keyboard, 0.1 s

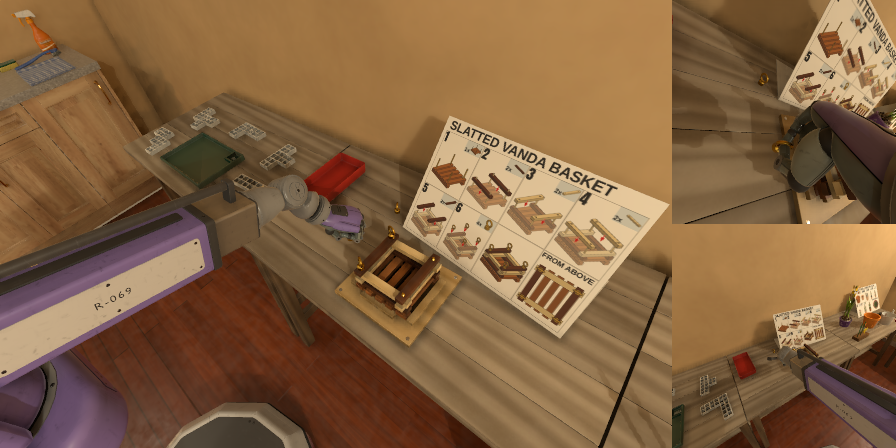R -56 648 551, 0 100 0, 98 0 21, 0, tips 17 41 104, 20 51 102, 7 34 78, -8 30 71, -17 31 63. Base. Camera 1485, -10 73 68, 99 14 0

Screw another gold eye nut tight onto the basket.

> d6 r8 s8 q5
